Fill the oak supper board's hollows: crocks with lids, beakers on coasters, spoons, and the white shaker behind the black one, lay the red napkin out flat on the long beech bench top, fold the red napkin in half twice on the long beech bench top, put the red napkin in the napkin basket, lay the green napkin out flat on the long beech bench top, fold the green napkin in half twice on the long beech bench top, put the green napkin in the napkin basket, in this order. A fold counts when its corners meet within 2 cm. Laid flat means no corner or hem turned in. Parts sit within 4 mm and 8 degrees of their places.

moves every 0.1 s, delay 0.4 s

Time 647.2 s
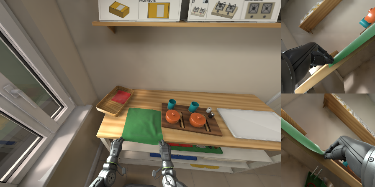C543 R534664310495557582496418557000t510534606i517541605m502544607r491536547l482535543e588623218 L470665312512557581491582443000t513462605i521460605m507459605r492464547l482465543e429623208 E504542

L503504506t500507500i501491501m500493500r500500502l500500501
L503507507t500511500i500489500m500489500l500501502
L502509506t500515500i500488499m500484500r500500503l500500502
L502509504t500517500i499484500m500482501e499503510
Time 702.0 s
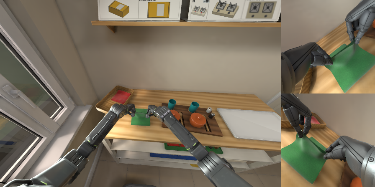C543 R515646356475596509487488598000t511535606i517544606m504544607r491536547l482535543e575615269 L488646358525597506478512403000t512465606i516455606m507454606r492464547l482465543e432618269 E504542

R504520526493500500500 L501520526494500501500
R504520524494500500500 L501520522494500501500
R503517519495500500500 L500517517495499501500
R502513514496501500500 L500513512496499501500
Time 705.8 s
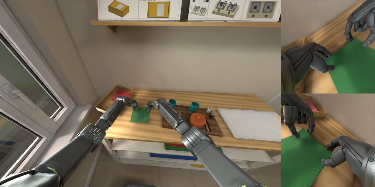C543 R516660374475596492487505599027t513519604i520559605m505559605r491534555l482533550e560602287 L488661378525596490478496403027t513480605i520441605m506441606r492467556l482467550e447605290 E504542

R501498497
hold
R501498497
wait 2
R500497500500500501500 L500496498
R500494501 L499493498
R500490502 L499488499
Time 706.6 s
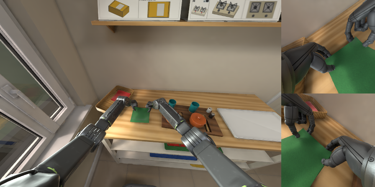C543 R516660374475596492487505599027t513519604i520559605m505559605r491534555l482533550e560603286 L488661378525596490478496403027t513480605i520441605m506441606r492467556l482467550e447605290 E504542

R501486502 L499483500
R502481501502499500500 L498479501502500500500
R503478499504499500500 L496477500504501500500
R504477495506500500500 L495476497505500500500
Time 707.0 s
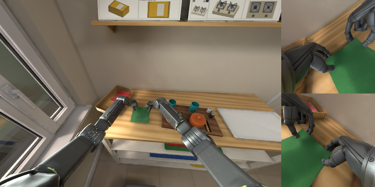C543 R516659374474596492487505599027t513519604i520559605m505559605r491534555l482533550e560602287 L488659378525596490478496403027t513480605i520441605m506441606r492467556l482467550e447605289 E504542

R505478493506500500500 L494477495505500500500
R504483493505500500500 L496483494504500500500
L497490496
hold
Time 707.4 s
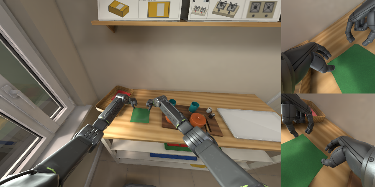C543 R516653375474596495487502599027t513519604i520559605m505559605r491534555l482533550e564602286 L487653378525597493477499403027t513480605i520441605m506441606r492467556l482467550e444606288 E504542

hold
hold
hold
L502504496t500496500i500502500m500504500
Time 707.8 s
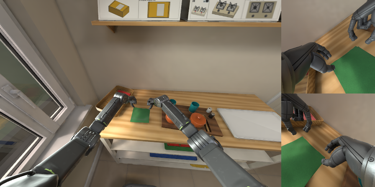C543 R517649374474597499487497599027t513519604i520559605m505559605r491534555l482533550e567604284 L486649377525597496478502403027t513480605i520441605m506441606r492467556l482467550e441607287 E504542

L504510494t500496499i500501500m499502499
L505517493t500491498i500503499m499504498r500499499l500500499
L504520494t500495500i500504500m500505500r500499500l501500500
L502520497501500499500i500509501m500504501l500500501
L500519501t500499501i500504501m500503501l500500501
